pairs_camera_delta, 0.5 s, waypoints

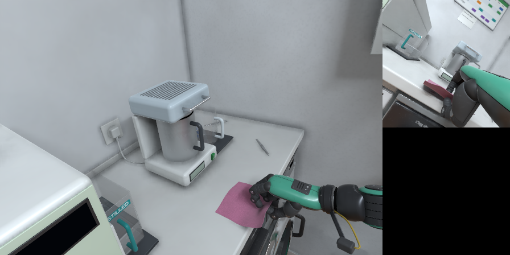R 193 220 632, -37 58 72, -71 -68 19, 0, tips 24 45 134, 28 64 136, 9 54 93. Camera 523, -12 -88 -47

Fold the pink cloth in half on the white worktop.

position x=-5 y=-9 z=-3 rotation rx=-2.0 ry=+1.4 rz=-2.0 grip=+1 thumb thumb_x=+1 thumb_y=+8 thumb_z=-4 index index_x=+2 index_y=-7 index_z=-5 middle middle_x=+0 middle_y=+0 middle_z=-4
